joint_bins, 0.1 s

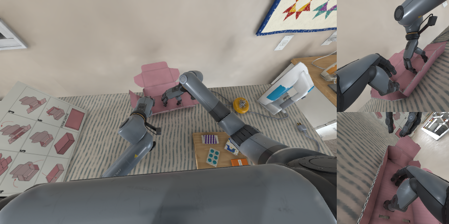R joints 27 20 -29 85 61 -76 -55, 548 -62 923, 1 0 -100, 6 100 0, 59, tips 17 10 123, 27 88 124, 6 83 124, -16 84 121. L joints -12 22 -45 126 -32 -54 44, 453 57 1030, 41 -6 -91, -89 19 -41, 24, tips 17 -27 123, 25 -67 124, 6 -69 124, -14 -68 121. Torso joints 813. Base. Head -5 59. Camera 112 -5 1552, 51 -4 -86, -8 -100 0

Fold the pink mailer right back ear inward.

128 128 128 128 128 128 128 151 128 128 128 128 128 128 128 128 128 128 128 128 128 119 124 112 104 126 151 54 128 124 127 128 131 128 128 128 128 128 129 128 127 128 128 128 128 128
